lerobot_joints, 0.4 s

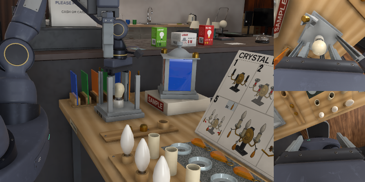R joints -15 15 30 98 -21 85 50, 343 -55 294, 0 0 -100, 0 -100 0, 110. L joints 23 18 11 112 -31 50 -36, 394 320 94, 0 0 -100, -69 -72 0, 58. Torso joints 481. Base. Camera 321 -772 382, 13 96 -26, 99 -12 2
{"right_j1.pos": -14.7, "right_j2.pos": 14.6, "right_j3.pos": 30.3, "right_j4.pos": 98.0, "right_j5.pos": -21.4, "right_j6.pos": 84.6, "right_j7.pos": 50.1, "right_grip.pos": 100, "left_j1.pos": 22.9, "left_j2.pos": 18.1, "left_j3.pos": 11.0, "left_j4.pos": 112.1, "left_j5.pos": -30.8, "left_j6.pos": 49.9, "left_j7.pos": -36.2, "left_grip.pos": 53, "t1.pos": 481.1, "forward.pos": 0.0, "left.pos": 0.0, "turn_left.pos": 0.0}

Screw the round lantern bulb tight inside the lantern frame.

{"right_j1.pos": -14.7, "right_j2.pos": 14.6, "right_j3.pos": 30.3, "right_j4.pos": 98.0, "right_j5.pos": -21.4, "right_j6.pos": 84.7, "right_j7.pos": 50.0, "right_grip.pos": 100, "left_j1.pos": 16.8, "left_j2.pos": 17.7, "left_j3.pos": 3.8, "left_j4.pos": 112.4, "left_j5.pos": -28.4, "left_j6.pos": 48.7, "left_j7.pos": 15.8, "left_grip.pos": 53, "t1.pos": 480.7, "forward.pos": 0.1, "left.pos": -0.1, "turn_left.pos": 0.0}
